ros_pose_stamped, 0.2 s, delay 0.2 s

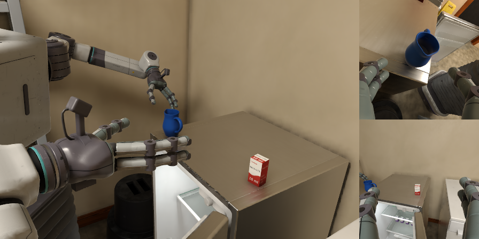R 494 -81 1163, 51 86 -7, 86 -50 4, 126, tips 0 -75 146, 12 74 147, -12 74 147. L 303 607 959, 49 -63 -61, -52 -77 38, 100, tips 0 58 147, 12 -59 147, -12 -59 147. Camera 644 -471 1370, -22 89 -39, 97 25 1
right_pose: {position: {x: 0.4940, y: -0.0809, z: 1.1628}, orientation: {x: -0.628, y: -0.377, z: -0.598, w: 0.325}}
right_gripper: {position: 0.1261}
right_thumb: {thumb_x: 0.0000, thumb_y: -0.0749, thumb_z: 0.1456}
right_index: {index_x: 0.0115, index_y: 0.0736, index_z: 0.1467}
right_middle: {middle_x: -0.0115, middle_y: 0.0736, middle_z: 0.1467}
left_pose: {position: {x: 0.3026, y: 0.6066, z: 0.9586}, orientation: {x: 0.877, y: -0.186, z: 0.339, w: 0.287}}
left_gripper: {position: 0.1005}
left_thumb: {thumb_x: 0.0000, thumb_y: 0.0582, thumb_z: 0.1467}
left_index: {index_x: 0.0115, index_y: -0.0594, index_z: 0.1474}
left_middle: {middle_x: -0.0115, middle_y: -0.0594, middle_z: 0.1474}

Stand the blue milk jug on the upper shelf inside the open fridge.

right_pose: {position: {x: 0.4941, y: -0.0808, z: 1.1628}, orientation: {x: -0.627, y: -0.377, z: -0.599, w: 0.325}}
left_pose: {position: {x: 0.3443, y: 0.5572, z: 0.9125}, orientation: {x: 0.871, y: -0.167, z: 0.362, w: 0.287}}
left_gripper: {position: 0.0942}
left_thumb: {thumb_x: 0.0000, thumb_y: 0.0567, thumb_z: 0.1454}
left_index: {index_x: 0.0115, index_y: -0.0535, index_z: 0.1463}
left_middle: {middle_x: -0.0115, middle_y: -0.0535, middle_z: 0.1463}
